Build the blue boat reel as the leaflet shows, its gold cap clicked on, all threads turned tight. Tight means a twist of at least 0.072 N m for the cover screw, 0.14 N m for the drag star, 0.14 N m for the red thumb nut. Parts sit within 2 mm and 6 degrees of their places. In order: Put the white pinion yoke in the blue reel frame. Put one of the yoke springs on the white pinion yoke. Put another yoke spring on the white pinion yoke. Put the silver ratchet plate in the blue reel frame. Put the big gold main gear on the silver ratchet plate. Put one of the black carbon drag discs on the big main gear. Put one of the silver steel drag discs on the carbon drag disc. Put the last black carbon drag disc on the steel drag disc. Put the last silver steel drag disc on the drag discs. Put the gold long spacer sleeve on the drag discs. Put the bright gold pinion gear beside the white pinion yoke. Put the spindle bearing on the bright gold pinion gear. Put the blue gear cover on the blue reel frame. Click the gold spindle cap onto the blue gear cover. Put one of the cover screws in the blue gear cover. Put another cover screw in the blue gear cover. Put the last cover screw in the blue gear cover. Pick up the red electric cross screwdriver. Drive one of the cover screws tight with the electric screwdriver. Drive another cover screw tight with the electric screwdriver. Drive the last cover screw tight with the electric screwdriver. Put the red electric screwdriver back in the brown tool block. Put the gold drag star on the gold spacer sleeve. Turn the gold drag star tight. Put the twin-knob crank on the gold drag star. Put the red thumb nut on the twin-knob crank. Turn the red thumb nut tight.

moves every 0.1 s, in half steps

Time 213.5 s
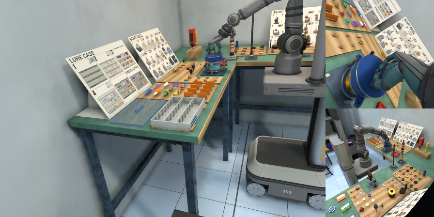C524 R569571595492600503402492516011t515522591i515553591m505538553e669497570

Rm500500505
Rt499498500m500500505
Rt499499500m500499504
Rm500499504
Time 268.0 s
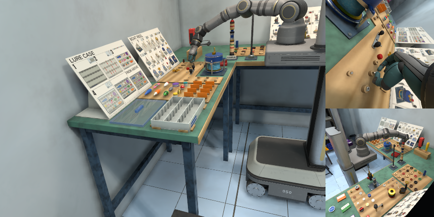C524 R542590634484598509441498420000t515529591i516545592m505537558e625516615

hold
hold
R512476489500494500500
R526454478500490500500
R542430462500484500500
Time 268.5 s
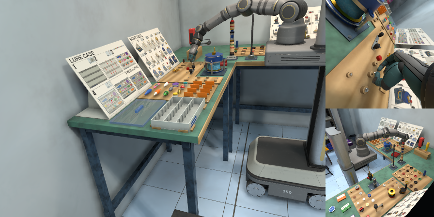C524 R543588633484598509442498418000t515529591i516545592m505537558e626512616

R554420451500480500500
R561416444499476498500
R564416442499474498500
R566416440499472498500
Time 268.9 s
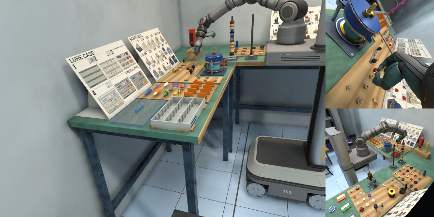C524 R552575625483598507452498412000t515529591i516545592m505537558e633496615

R566416440499472498500
R566414438499472498500
R566414438499474498500
R570420435499474498500
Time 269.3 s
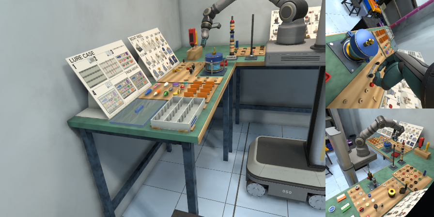C524 R562562615482598505465498406000t515529590i516545592m505536558e641483611

R573430433497474499500
R578458430497472499500
R581488428499472498500
R575526429499472498500
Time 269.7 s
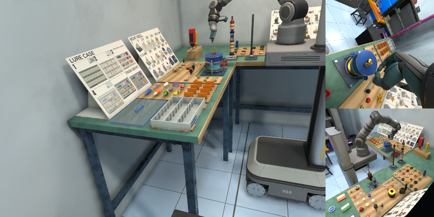C524 R574554604482598502478498402000t515529590i516545592m505536558e649473605

R569556434499474498500
R560578442499474498500
R552590452499474498500e490516517
R540588466500480500500e483524521
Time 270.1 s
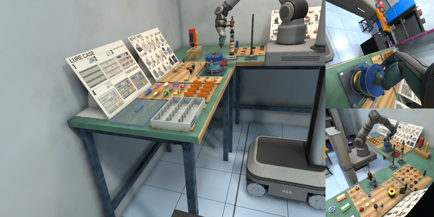C524 R584564595482598499492498400000t515529590i516545592m505536558e651472605

R526576478
R514550488500494500500
hold
hold
